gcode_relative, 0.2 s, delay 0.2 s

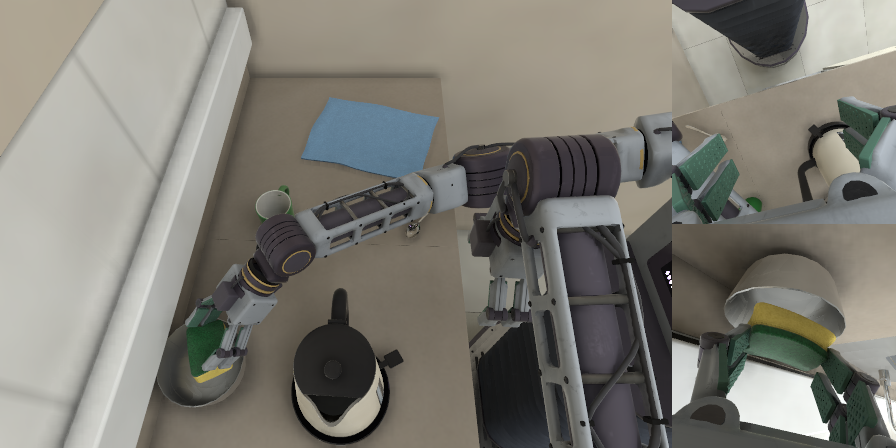R 869 71 126, 61 49 -63, -57 82 9, 77. L 430 5 277, 0 0 -100, 0 100 0, 112. Camera 603 253 810, 8 -53 -85, -100 -7 -5

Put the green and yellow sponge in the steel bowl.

T1 G91 G1 X2.5 Y3.0 Z-2.9 A0.2 B-0.1 C0.0 S76.4
T2 G91 G1 X0.0 Y-0.1 Z0.0
